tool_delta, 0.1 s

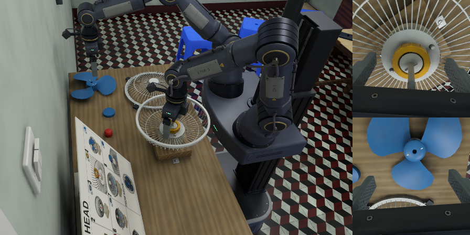R -284 745 1047, 0 100 0, -28 0 96, 110. L 53 762 741, 0 100 1, 38 -1 93, 103. Base. Camera 1678, 6 70 71, 100 -9 0

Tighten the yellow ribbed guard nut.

R500500500 L500500501500500500500 B500500500
